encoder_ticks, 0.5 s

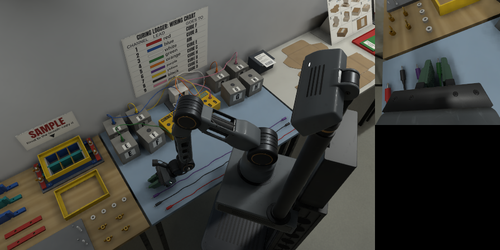R joints -9 55 126 150 61 -1, 487 154 32, 67 55 -50, 64 -77 0, 19. Torso joints 549. Base. Camera 79 667 1242, 24 -57 -78, -94 -34 -4
1941,2672,3486,3757,2745,2039,19,549,0,0,2048

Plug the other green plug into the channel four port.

1938,2692,3475,3765,2752,2035,19,549,0,0,2048
